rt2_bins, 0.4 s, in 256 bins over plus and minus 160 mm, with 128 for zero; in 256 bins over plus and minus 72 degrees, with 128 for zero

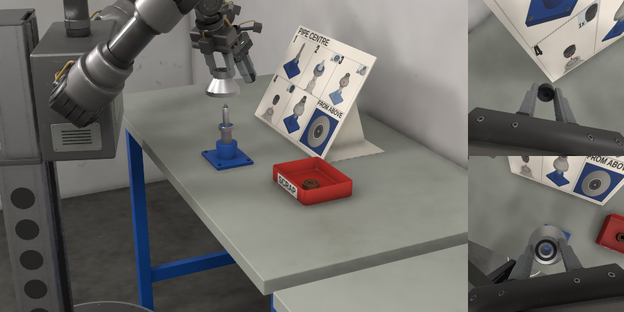R 406 -49 238, 20 27 -94, 79 -61 0, 45. L 507 279 125, 39 2 -92, -46 -86 -21, 28. Base. Camera 304 -1870 754, 6 92 -38, 100 -8 -2

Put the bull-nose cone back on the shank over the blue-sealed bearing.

0 131 121 117 128 128 129 175 128 128 128 128 128 128 211 128 128 128
